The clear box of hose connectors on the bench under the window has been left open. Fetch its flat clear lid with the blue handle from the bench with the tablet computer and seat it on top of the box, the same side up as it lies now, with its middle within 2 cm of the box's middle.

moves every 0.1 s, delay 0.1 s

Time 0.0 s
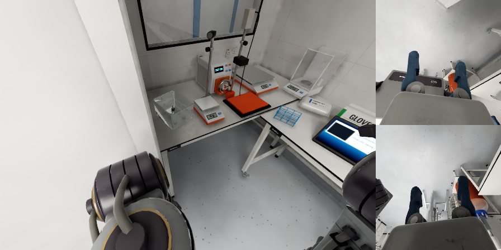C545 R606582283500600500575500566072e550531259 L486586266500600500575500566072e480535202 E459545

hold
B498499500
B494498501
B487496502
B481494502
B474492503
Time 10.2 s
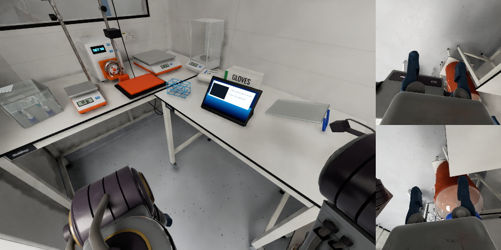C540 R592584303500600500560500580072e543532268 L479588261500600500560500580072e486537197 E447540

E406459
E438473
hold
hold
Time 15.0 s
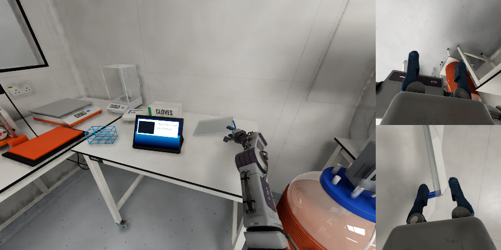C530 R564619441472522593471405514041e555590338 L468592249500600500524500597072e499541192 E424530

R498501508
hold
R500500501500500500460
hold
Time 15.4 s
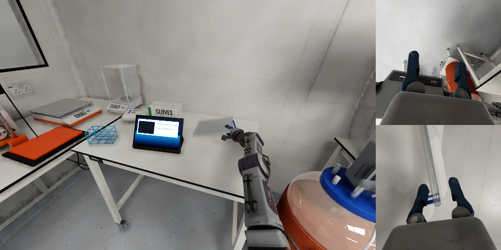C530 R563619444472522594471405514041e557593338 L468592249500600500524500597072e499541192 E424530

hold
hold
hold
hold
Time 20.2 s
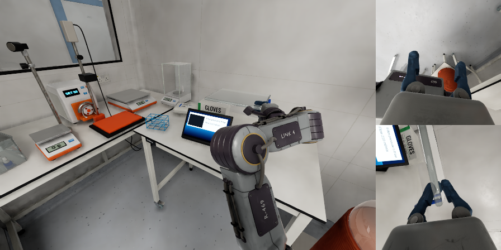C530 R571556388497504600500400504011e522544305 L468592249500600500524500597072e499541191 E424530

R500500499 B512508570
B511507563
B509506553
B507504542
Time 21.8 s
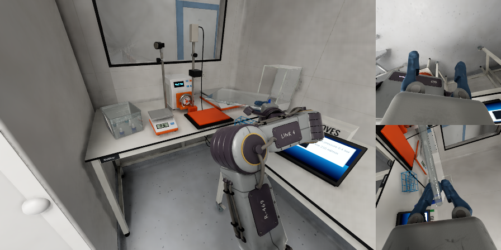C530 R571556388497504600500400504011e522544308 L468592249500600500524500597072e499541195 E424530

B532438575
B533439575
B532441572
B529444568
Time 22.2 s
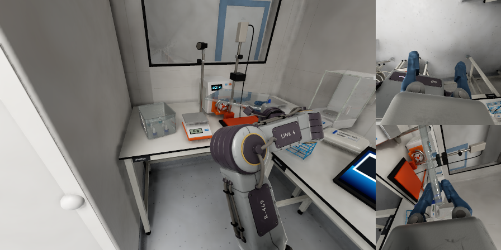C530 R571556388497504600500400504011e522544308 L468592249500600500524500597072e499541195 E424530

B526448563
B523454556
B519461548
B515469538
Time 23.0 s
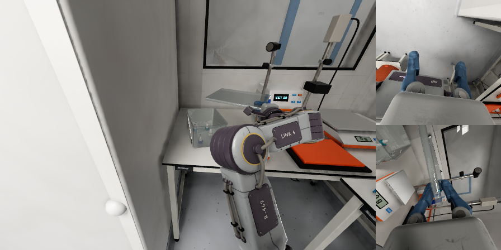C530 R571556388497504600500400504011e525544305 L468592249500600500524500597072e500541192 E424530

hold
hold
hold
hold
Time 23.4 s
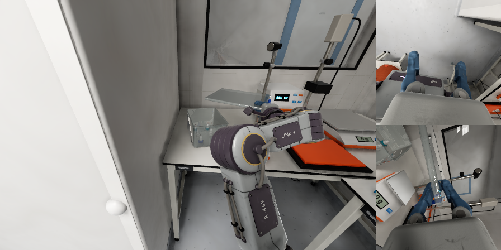C530 R571556388497504600500400504011e525544305 L468592249500600500524500597072e500541192 E424530

hold
R492504504501504500500
R483509508501508500500
R470516514501513500500
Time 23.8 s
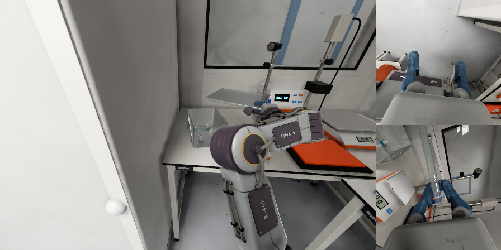C530 R570556388499504600500400504011e521546305 L468592249500600500524500597072e499541192 E424530

R459521518501517500500
R452525521501520500500
R448528522501522499500
R446528522502523499500
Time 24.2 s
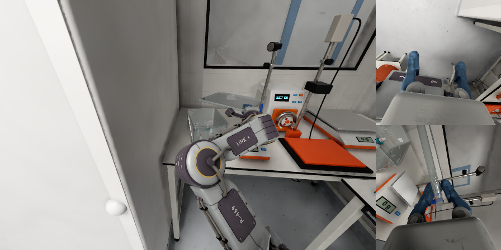C530 R558563394518504598501400504011e498562303 L468592249500600500524500597072e500541192 E424530

R445528522502524499500
R444528523503524499500e470560492
R444529523503524499500e481552498
R444529523503523499500e491542507
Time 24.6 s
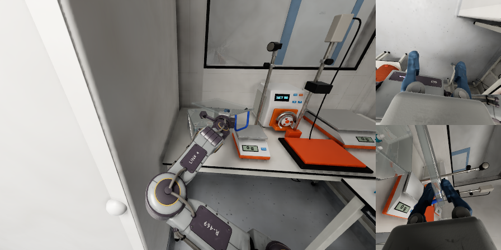C530 R541572402544503590501400503011e486581300 L468592249500600500524500597072e500541192 E424530

R445529522502522500500e500531516
R449528520502520500500
R455527519501517500500
R468527517501512500500
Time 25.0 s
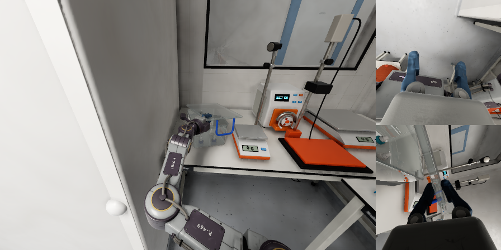C530 R523582409565501576501400501011e487590306 L468592249500600500524500597072e499541192 E424530

R479527516501507500500
R489525513
R495520510
R498513507
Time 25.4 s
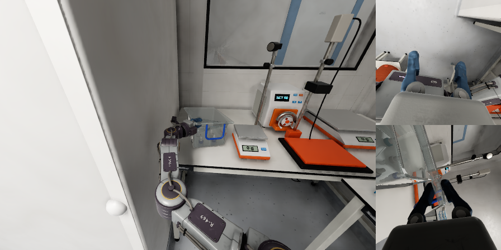C530 R516590414572501570501400500011e491595313 L468592249500600500524500597072e499541192 E424530

hold
hold
hold
hold
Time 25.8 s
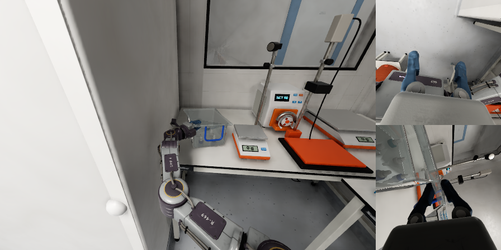C530 R516593415571500570500400500011e491596314 L468592249500600500524500597072e499541192 E424530

R500499500501500499500
R500498500502500498500
R499496500504501496500
R499495500505501495500
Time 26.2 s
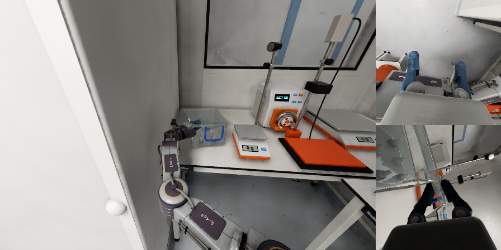C530 R516592415571499570499400499011e491597314 L468592249500600500524500597072e499541192 E424530

R499495500506502495500
R500496499505503495500
R500497499504505496500
R501498500503507497500
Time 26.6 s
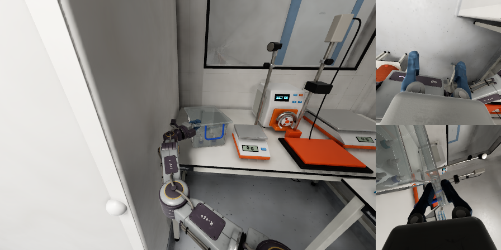C530 R516591415573491568494400493011e492599315 L468592249500600500524500597072e499541192 E424530

R501499500502507499500
R501499500502506499500
hold
hold
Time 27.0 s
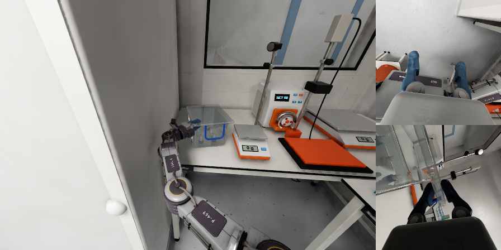C530 R516591415578489562492401492011e495600319 L468592249500600500524500597072e499541192 E424530

hold
hold
R500500500
R500502500
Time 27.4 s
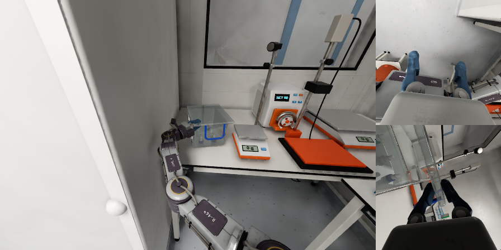C530 R516591415578488561492401492011e496600319 L468592249500600500524500597072e499541192 E424530

R501504500
R501506500
R502507501501499500500
R502507501
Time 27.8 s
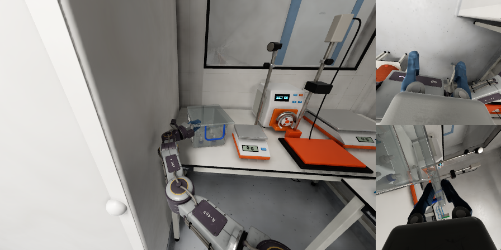C530 R516592415578488561492401492011e495601319 L468592249500600500524500597072e499541192 E424530

R501507501
R500507500
R500507500
R500507500
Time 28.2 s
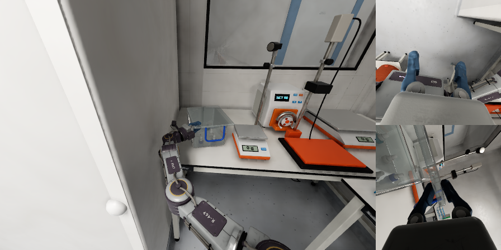C530 R517595415578488562492401491011e495602319 L468592249500600500524500597072e499541192 E424530

R500507500
R500508500
R500508500
R500508500
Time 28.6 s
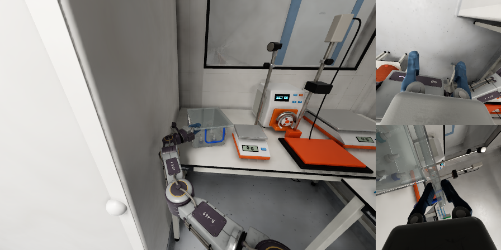C530 R517597415578488562492401491011e495603319 L468592249500600500524500597072e499541192 E424530

R500506500
hold
R500500500
hold
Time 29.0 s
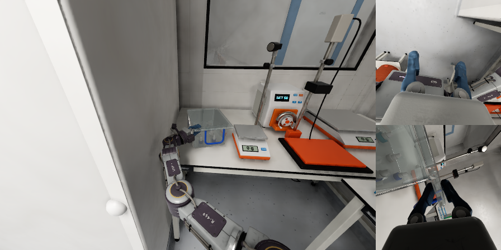C530 R517598415578488562492401490011e495604318 L468592249500600500524500597072e499541192 E424530

hold
hold
hold
hold
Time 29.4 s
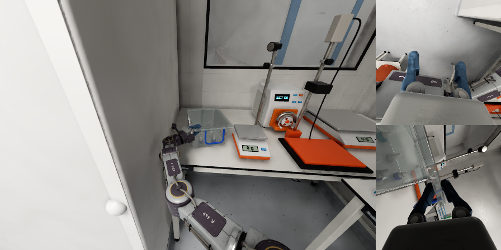C530 R517598415578488562492401491011e495604319 L468592249500600500524500597072e499541192 E424530

R500500500500500500516
hold
hold
hold
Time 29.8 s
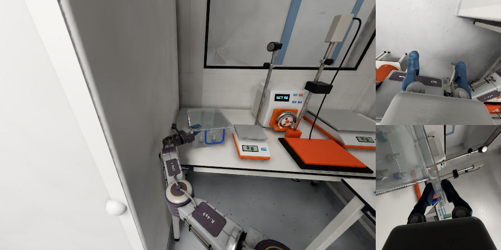C530 R517598415578488562492401491018e495604319 L468592249500600500524500597072e499541192 E424530

hold
hold
R500500498500499500500
R501500490498496501500
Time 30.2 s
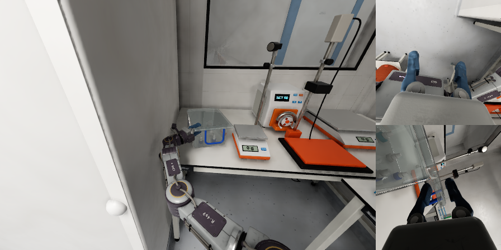C530 R517598415578488562492401491027e495604318 L468592249500600500524500597072e499541192 E424530

R502500481497492502500
R502500471495489503500
R503500466495487503500
R504500465495486504500
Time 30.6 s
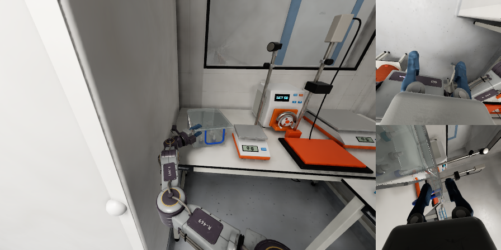C530 R517598409572492569495400494027e486602306 L468592249500600500524500597072e500541192 E424530

R507500469495485504500
R513498479495484503500
R519496491496484502500
R524494500497484502500
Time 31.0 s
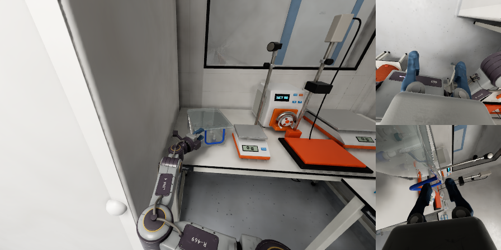C530 R520598400559499581499400499027e481599294 L468592249500600500524500597072e500541193 E424530

R527494505497483502500
R527494506497483501500
R528494506497483501500
R527494506498483501500
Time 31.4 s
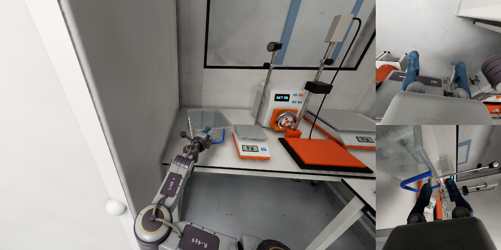C530 R528596401543502590500400502027e482595296 L468592249500600500524500597072e499541192 E424530

R525494508498484502500
R518495513498487501500e511490523
R510497519499491501500e512494524
R503498522e510500520
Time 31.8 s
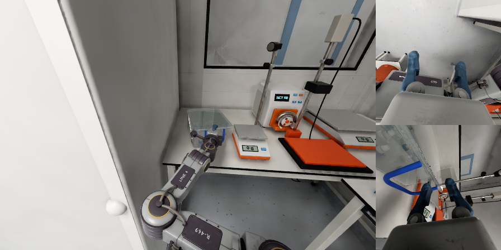C530 R536594405527505596501400505027e485591303 L468592249500600500524500597072e499541192 E424530

R499499522
R497499521
R496500521
R496500520
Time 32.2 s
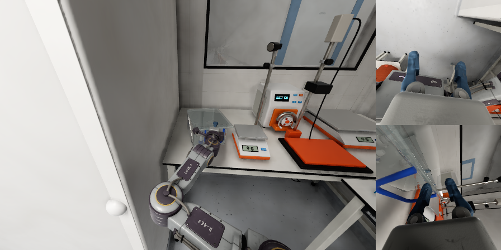C530 R536594412525505597501400505027e488592308 L468592249500600500524500597072e499541192 E424530

R496500520
R497500519
R497500517
hold
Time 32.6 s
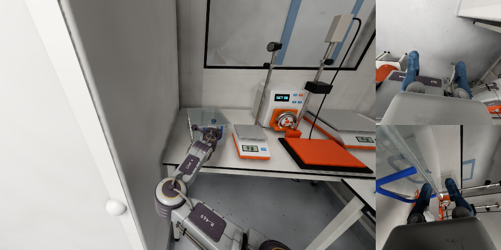C530 R535594418525505597501400505027e490592312 L468592249500600500524500597072e499541192 E424530

R499500506
hold
hold
hold
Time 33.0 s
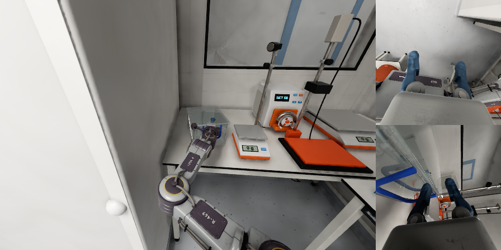C530 R534594420525505597501400505027e491592313 L468592249500600500524500597072e499541192 E424530

R501500490
R503500479500500500519
R503497465
R503494457500500500537
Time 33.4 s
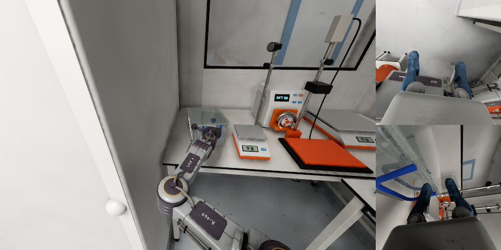C530 R534594418524505597501400505027e490592312 L468592249500600500524500597072e499541192 E424530

R502492454
R501491456500500500532
R501492463e488496472
R500494472
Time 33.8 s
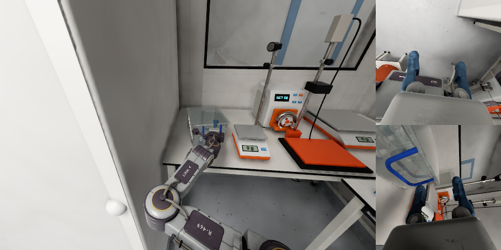C530 R535592402524505597501400505062e484589299 L468592249500600500524500597072e500541192 E424530

R500496483
hold
hold
hold
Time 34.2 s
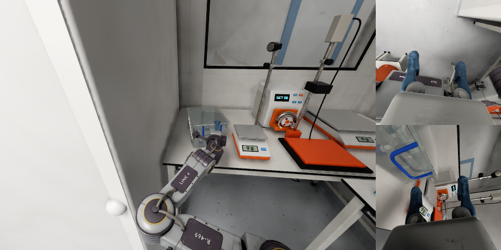C530 R535590397524505597501400505072e482589296 L468592249500600500524500597072e499541192 E424530

hold
hold
hold
hold
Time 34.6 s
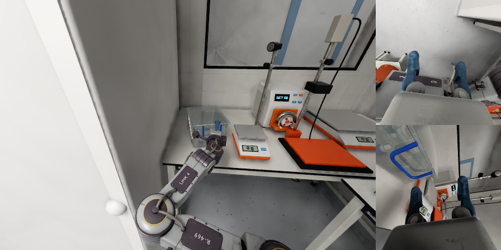C530 R535590397524505597501400505072e482589296 L468592249500600500524500597072e499541192 E424530

hold
hold
hold
hold
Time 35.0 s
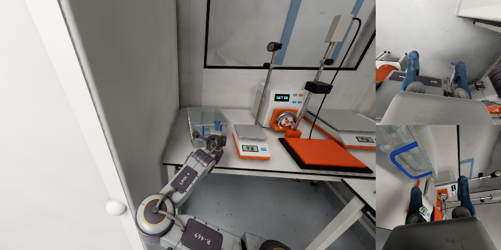C530 R535590397524505597501400505072e482589296 L468592249500600500524500597072e499541192 E424530

hold
hold
hold
hold
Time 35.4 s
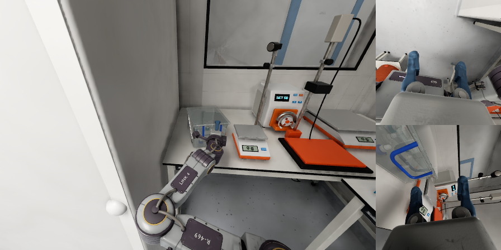C530 R535590397524505597501400505072e482589296 L468592249500600500524500597072e499541192 E424530

hold
hold
hold
hold
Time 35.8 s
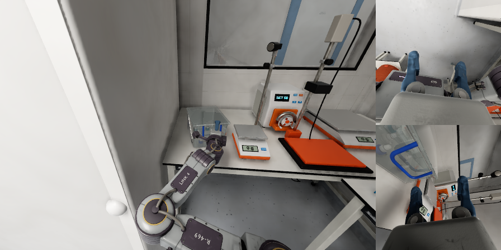C530 R535590397524505597501400505072e482589296 L468592249500600500524500597072e499541192 E424530

done
